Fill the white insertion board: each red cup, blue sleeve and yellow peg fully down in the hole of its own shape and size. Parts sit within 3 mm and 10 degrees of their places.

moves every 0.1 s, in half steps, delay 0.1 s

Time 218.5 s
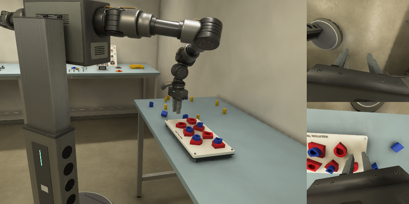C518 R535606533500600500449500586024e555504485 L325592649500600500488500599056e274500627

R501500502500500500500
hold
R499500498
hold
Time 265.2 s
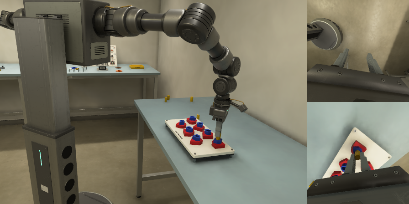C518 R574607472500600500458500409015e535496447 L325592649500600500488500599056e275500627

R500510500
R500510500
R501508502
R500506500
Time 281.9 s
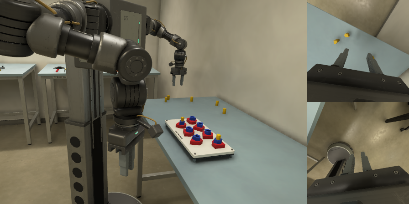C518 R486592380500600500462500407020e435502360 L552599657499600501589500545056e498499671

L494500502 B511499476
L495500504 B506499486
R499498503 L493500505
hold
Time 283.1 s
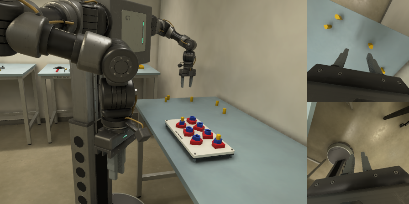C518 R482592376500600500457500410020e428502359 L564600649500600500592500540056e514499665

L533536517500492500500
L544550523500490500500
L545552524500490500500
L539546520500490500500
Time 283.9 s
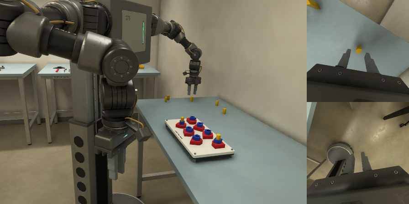C518 R482592376500600500457500410020e428502359 L576615656499600500587500549043e533502658

hold
L500500500
hold
hold
L500508500502500499488
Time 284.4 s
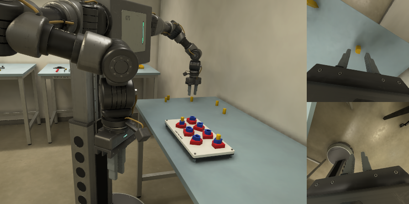C518 R482592376500600500457500410020e428502359 L577616656500600500587500549043e533502658

L498516501
L498526501500498500500
L500532500
L500528500
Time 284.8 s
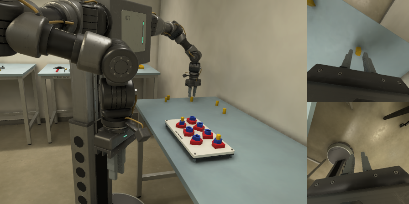C518 R482592376500600500457500410020e428502359 L576621656500600500587500550031e536504657

L500518500
hold
hold
hold
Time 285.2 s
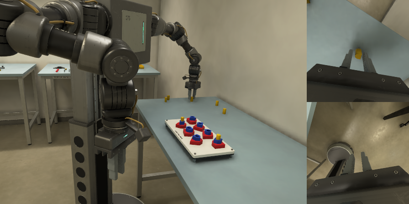C518 R482592376500600500457500410020e428502359 L576623656500600500587500550031e537505656

L500500500500500500482
hold
hold
hold
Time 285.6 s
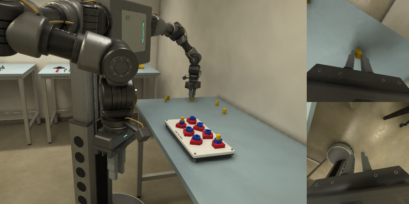C518 R482592376500600500457500410020e428502359 L576623656500600500587500550016e537505656

hold
hold
L500500500500500500496
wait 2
L499482498500502500500
L499466492500508500500
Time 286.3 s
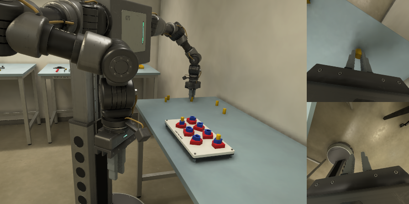C518 R482592376500600500457500410020e428502359 L576622655500600500587500550016e537504656

L494454470500524500500
L489454444500544500500
L485466417500564500500
L483480399501578502500
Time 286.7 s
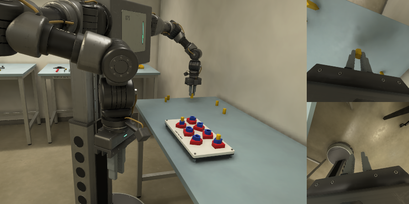C518 R481592376500600500457500410020e428502359 L574613645500600500598499522016e531502659

L481488393501582502500
L482490390498584501500
L481490393498584501500
L481488393500584500500
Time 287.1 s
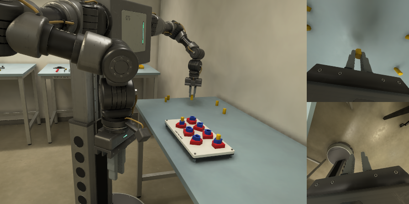C518 R482592376500600500457500410020e428502359 L571611625500600501595500470016e535502657

L478488392500584500500
L480488391500584500500
L480490391501584502500e572510450
L480490391501584502500e581508435
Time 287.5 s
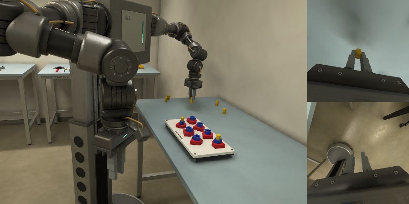C518 R482592376500600500457500410020e428502359 L566608600501600501554500416016e550505648

L481488393498582501500
L481488393498584501500
L479488394500584500500
L480488391500582500500
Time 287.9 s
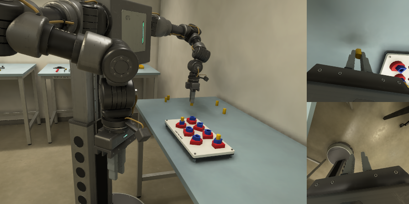C518 R482592376500600500457500410020e428502359 L562606577501600500495500400016e566508631

L480488391500582500500e575506384
L480490391500584500500e568502374
L481488393501584502500
L481488393501584502500
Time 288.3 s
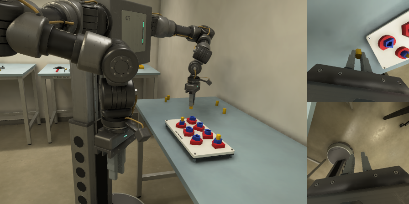C518 R482592376500600500457500410020e428502359 L559604555500600500439500421016e580509605

L479488394500584500500
L479488394498582501500e523492369
L480488391498582501500e517472365
L480488391500584500500e508468364
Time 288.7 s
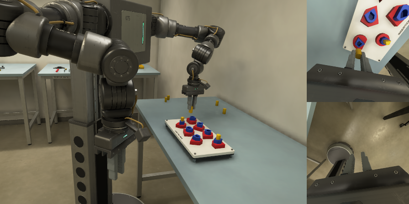C518 R482592376500600500457500410020e428502359 L555601532500600500405500470016e586507577

L481488393500584500500e496482376
L481488397498580501500e487490393
L483490407498574501500e484490405
L486494419497564499500
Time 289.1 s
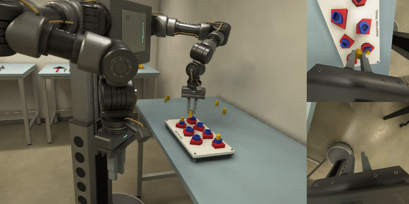C518 R482592376500600500457500410020e428502359 L551599511500600500404500527016e585503554

L488504436498552501500
L490512450500540500500
L494518470500524500500
L498518486499512498500
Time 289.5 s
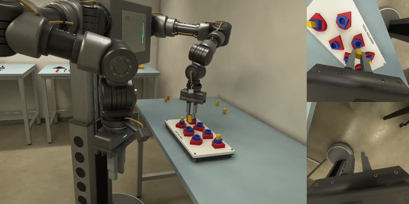C518 R482592376500600500457500410020e428502359 L549600500499600500416500554016e582504544

L500512496
L500506500
hold
L500500500
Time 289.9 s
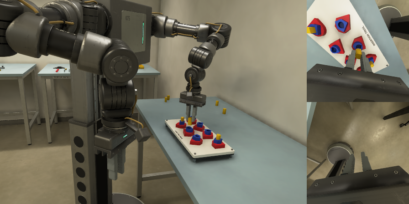C518 R482592376500600500457500410020e428502359 L549603499500600500417500556016e582506542

hold
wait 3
L497502499
L497504497
L496506495
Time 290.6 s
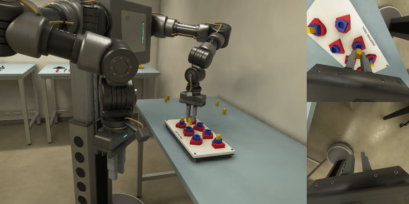C518 R482592376500600500457500410020e428502359 L548603499500600500417500556016e581506542

L498508494
L498508494
L497508497
L497510499
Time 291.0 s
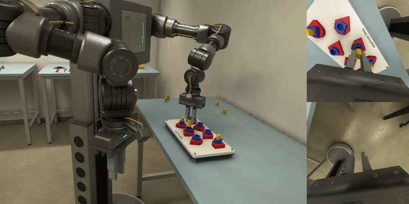C518 R482592376500600500457500410020e428502359 L548605498500600500417500556016e581508540

L499510498
L499510498
L500510500
L501510502
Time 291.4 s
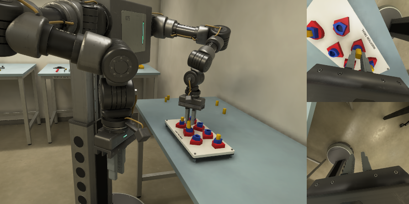C518 R482592376500600500457500410020e428502359 L547607497500600500417500556016e580510540

L501510502
L500510500
L500510500
L498508501
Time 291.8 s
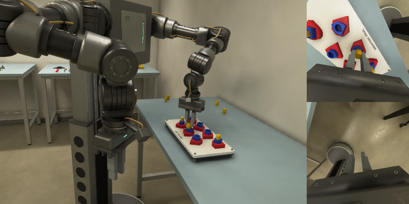C518 R482592376500600500457500410020e428502359 L548609497500600500417500556016e580511540

L498508501
hold
hold
hold
